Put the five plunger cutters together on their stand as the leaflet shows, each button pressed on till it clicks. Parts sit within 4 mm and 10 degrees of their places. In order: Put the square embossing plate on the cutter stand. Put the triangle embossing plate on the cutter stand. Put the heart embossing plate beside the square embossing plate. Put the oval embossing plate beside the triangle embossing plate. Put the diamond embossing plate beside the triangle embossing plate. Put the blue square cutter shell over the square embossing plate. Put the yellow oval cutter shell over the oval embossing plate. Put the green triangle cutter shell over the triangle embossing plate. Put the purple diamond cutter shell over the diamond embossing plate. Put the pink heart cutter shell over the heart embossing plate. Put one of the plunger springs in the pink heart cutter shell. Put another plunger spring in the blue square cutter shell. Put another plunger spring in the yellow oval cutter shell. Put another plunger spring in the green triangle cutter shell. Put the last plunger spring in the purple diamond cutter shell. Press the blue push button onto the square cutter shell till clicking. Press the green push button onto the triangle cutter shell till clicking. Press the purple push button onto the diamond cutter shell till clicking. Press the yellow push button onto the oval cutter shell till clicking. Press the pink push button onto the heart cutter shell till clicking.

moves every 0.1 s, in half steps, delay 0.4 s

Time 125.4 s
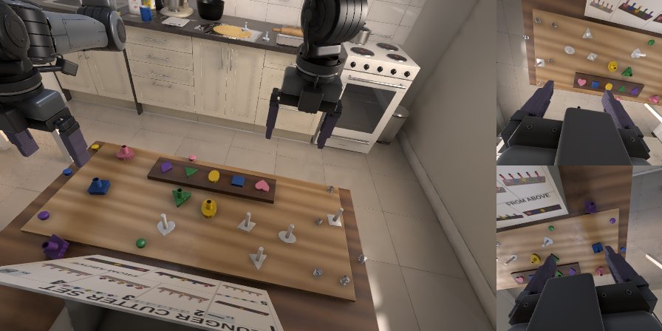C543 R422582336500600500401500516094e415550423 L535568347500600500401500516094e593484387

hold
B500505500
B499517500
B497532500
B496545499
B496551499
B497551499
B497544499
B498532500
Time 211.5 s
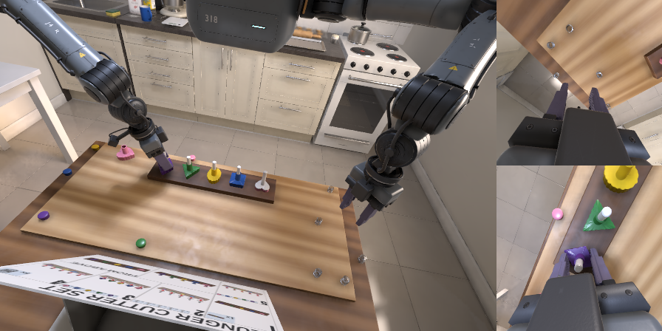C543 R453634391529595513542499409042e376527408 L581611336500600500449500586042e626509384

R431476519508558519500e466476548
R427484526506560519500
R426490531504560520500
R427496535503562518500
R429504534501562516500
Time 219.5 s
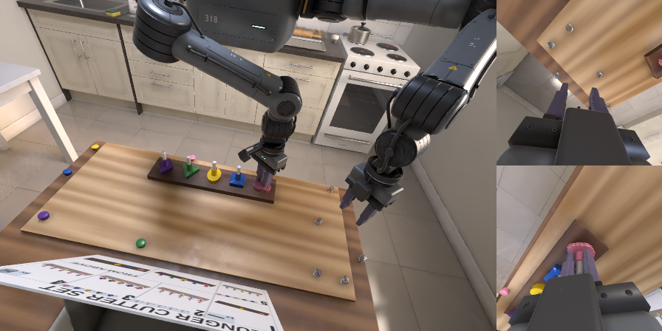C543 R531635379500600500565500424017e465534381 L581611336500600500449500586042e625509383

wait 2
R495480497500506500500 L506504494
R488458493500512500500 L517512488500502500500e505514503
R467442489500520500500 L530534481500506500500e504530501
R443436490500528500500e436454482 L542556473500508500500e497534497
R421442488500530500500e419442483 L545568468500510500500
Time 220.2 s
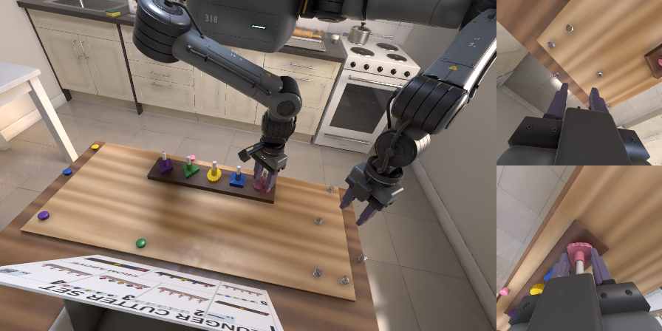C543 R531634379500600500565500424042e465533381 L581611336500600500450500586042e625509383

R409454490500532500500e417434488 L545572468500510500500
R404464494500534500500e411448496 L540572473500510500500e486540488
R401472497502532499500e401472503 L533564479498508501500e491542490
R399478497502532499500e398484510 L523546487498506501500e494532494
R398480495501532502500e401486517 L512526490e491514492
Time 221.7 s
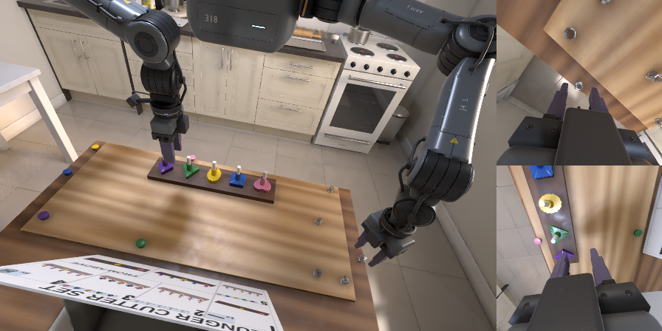C543 R462609374501600500486500401042e397509390 L598639324500600500461500592042e621524379

R396502502500532500500
R397504504500532500500
R397506506501532502500
R398506508501534502500
R407506509500530500500
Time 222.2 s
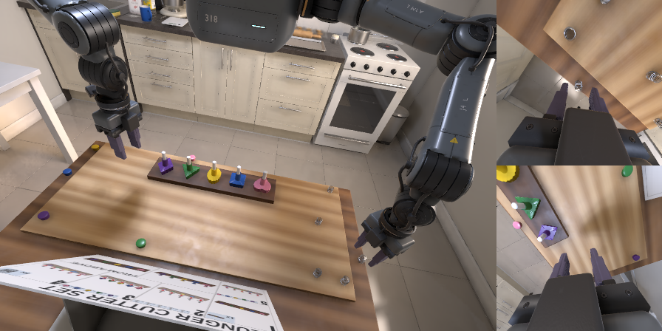C543 R430609374500600500453500412042e373509413 L598639324500600500461500592042e621524379

R418506512500526500500
R447504512501518502500
R478502511499510502500
R494502506
R499500502500500500500
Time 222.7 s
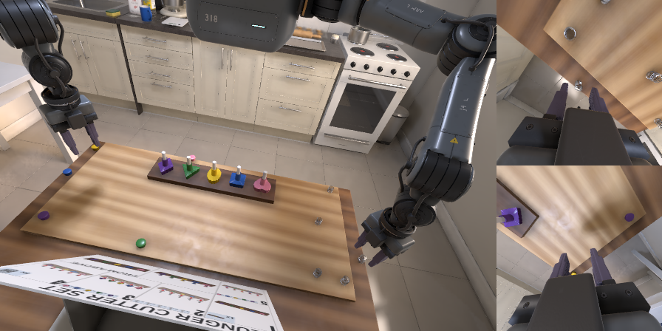C543 R402611376501600500429501430042e362513432 L598639324500600500461500592042e621524379

hold
R501500498
L500502500500502500500
R500500500 L502516499500508500500
L502530501500514500500
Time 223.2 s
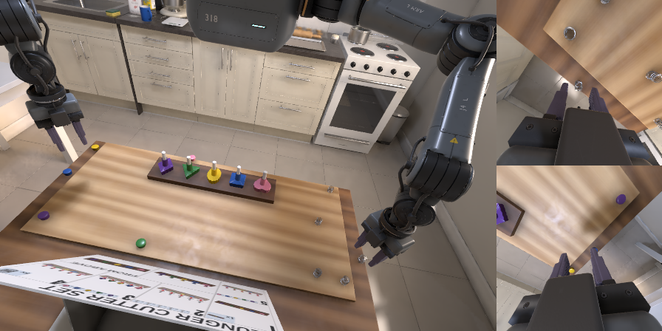C543 R397612378500600500424500435042e361513435 L598639324500600500461500592042e621524379

L501532502500516500500
L501528502500514500466
L500518500500508500500
L500510500500504500500
L499504498
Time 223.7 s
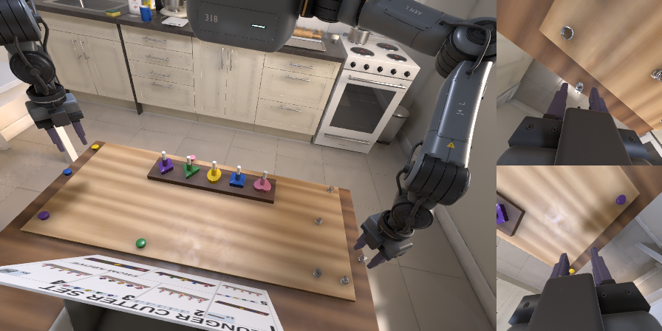C543 R397612378500600500424500435042e361513435 L598643324500600500468500595042e619526377

hold
L500500500
hold
hold
hold
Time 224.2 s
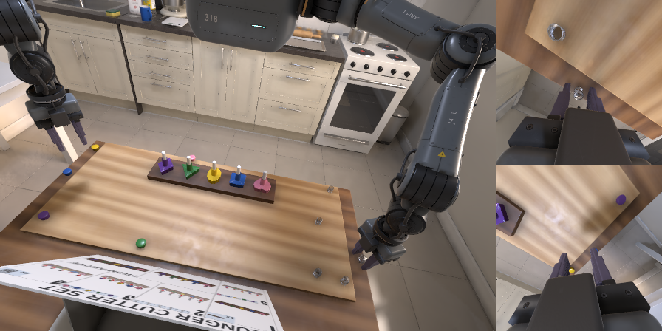C543 R397612378500600500424500435042e361513435 L598647324500600500473500596019e618528377

L497486503
L492472507
L473462521
L452460542
L435460555
L428460559
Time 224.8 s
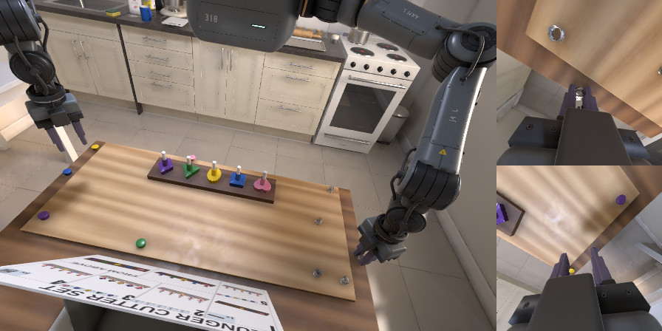C543 R397612378500600500424500435042e361513435 L598645325500600500473500596016e619527377

L424462561e502480499
L424466561e493482492
L425468562e488492489
L423468563
L423470563
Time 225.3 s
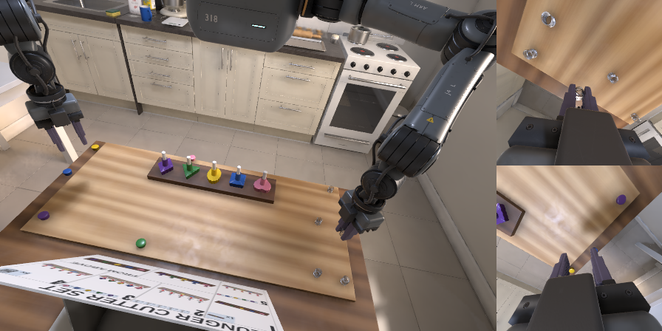C543 R397612378500600500424500435042e361513435 L582634338500600499473501596016e624522381

L423472563
L423474563
L421474564e449494461
L421476564e441490455
L423480563
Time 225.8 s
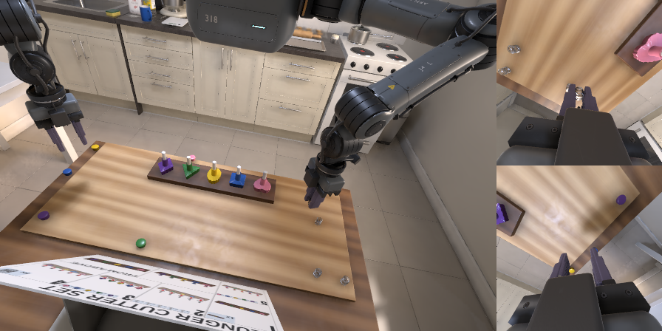C543 R397612378500600500424500435042e361513435 L558624357500600499473501596016e620519377

L431486556
L445494546
L461500531
L478504517
L490504509
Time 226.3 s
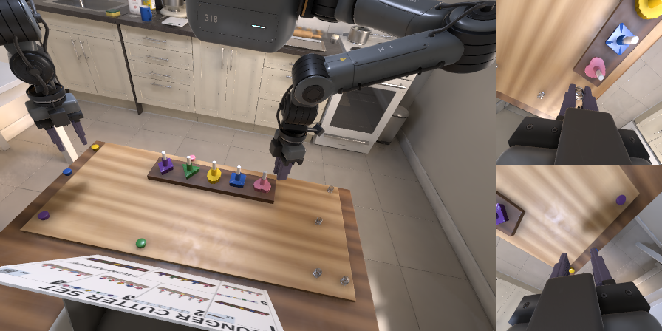C543 R397612378500600500424500435042e361513435 L539618373500600499473500596016e607518368

L497506503
hold
hold
hold
L499510498
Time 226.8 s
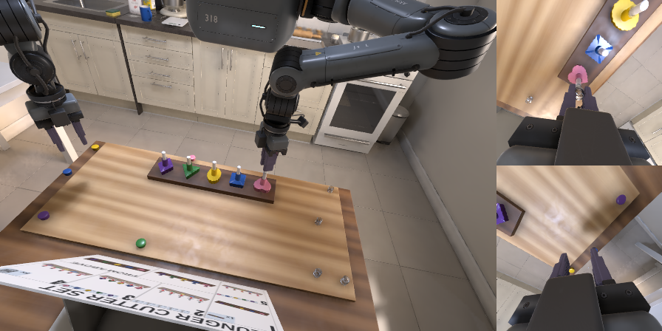C543 R397612378500600500424500435042e361513435 L531618379500600500473500596016e596520362

L499520498501500498500
L499528498
L500530500
L501528502
L500526500
L499518498e498506499
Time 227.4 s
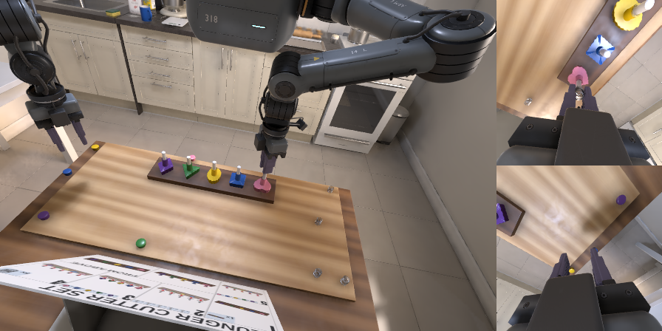C543 R397612378500600500424500435042e361513435 L531621379501600500473500596016e595522362

L500510500e498500499
hold
hold
hold
L500500500500500500526
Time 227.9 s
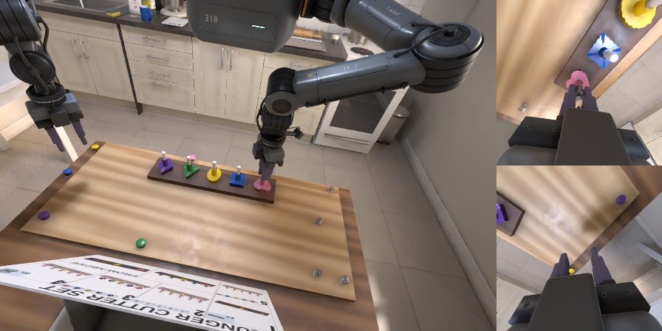C543 R397612378500600500424500435042e361513435 L531628379501600500473500596016e594526362

hold
hold
hold
hold
hold
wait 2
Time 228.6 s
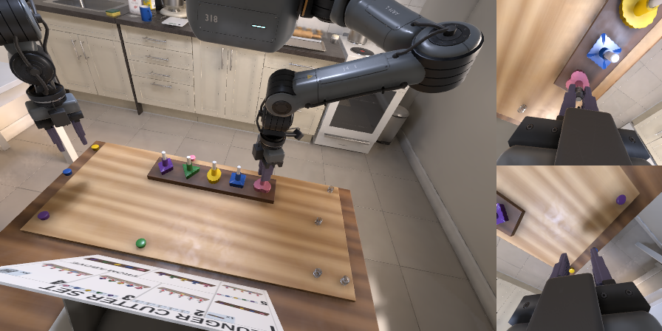C543 R397612378500600500424500435042e361513435 L531629379501600500473500596023e594526362

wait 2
L506488500
L517478501
L545482503
L575490505
L596496506
L603504509e607492572
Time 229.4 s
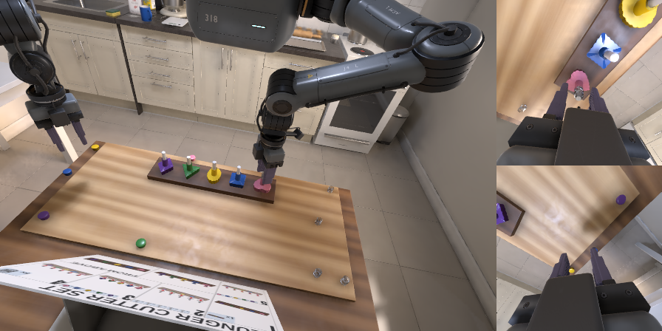C543 R397612378500600500424500435042e361513435 L532627379501600500473500596042e596525363

L605510510e607494585
L603514509e603504598
L603518509500500500500e592512610
L604522506
L598526506
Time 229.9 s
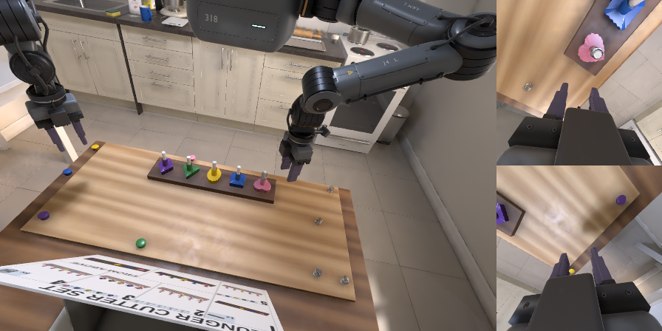C543 R397612378500600500424500435042e361513435 L552625380501600500473500596042e617522375

L586528507
L560526505
L534522502
L515516500498500501500
L506508500
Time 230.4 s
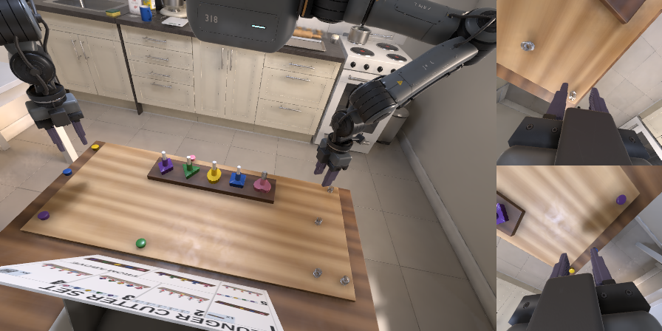C543 R397612378500600500424500435042e361513435 L583631383500600501473500596042e642524409

hold
hold
hold
L502516499
L502532499
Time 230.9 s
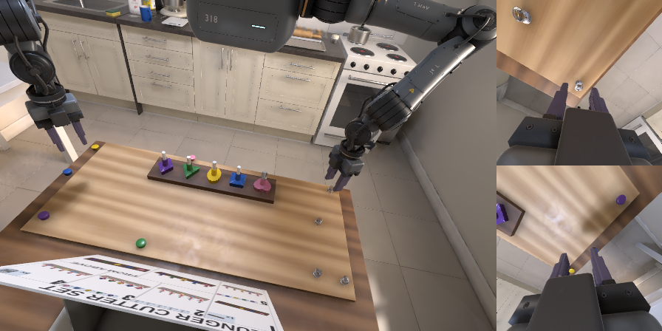C543 R397612378500600500424500435042e361513435 L590636383500600500473500596042e644524413

L500534500
L500528500500500500466
L502518499
L502510499
hold
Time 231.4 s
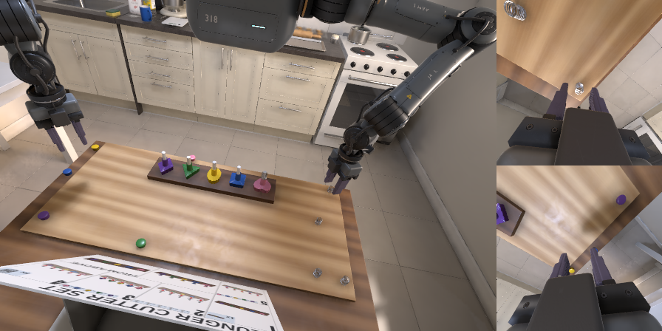C543 R397612378500600500424500435042e361513435 L591640383500600500473500596042e643525411

hold
hold
hold
hold
L496486499
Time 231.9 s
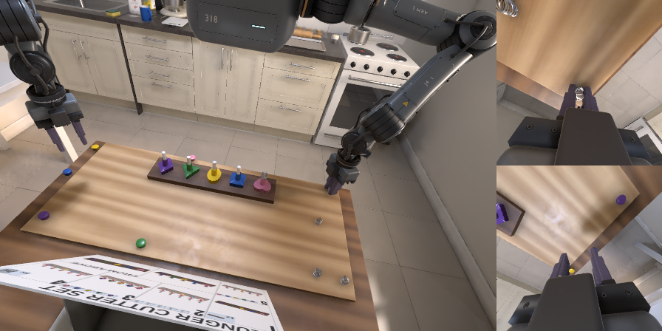C543 R397612378500600500424500435042e361513435 L591644383500600500473500596016e642526409

L485470500
L460462500
L431458500
L410458498
L403460498
L399464499
L398466500
